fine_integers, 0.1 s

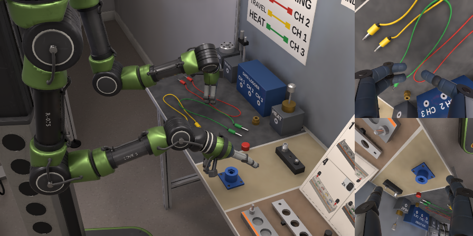R 491 -127 111, 40 30 -87, -90 31 -31, 126, tips 0 -75 146, 12 74 147, -12 74 147. L 484 270 83, 6 4 -100, 30 95 6, 26, tips 0 22 130, 12 -21 131, -12 -21 131. Base. Camera 314 -1042 989, 2 80 -60, 100 -4 -2
49085,-12732,11070,-15957,20791,-81,12610,0,-7487,14558,1152,7365,14673,-1152,7366,14673,48376,27005,8332,4717,30553,818,2588,0,2192,12968,1152,-2107,13089,-1151,-2106,13089,0,0,0

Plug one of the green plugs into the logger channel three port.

49087,-12718,11048,-15964,20791,-79,12610,0,-7483,14560,1152,7361,14675,-1151,7361,14675,51722,20783,7511,8088,30079,338,2616,0,2245,12919,1151,-2153,13113,-1152,-2154,13113,-3,-8,0
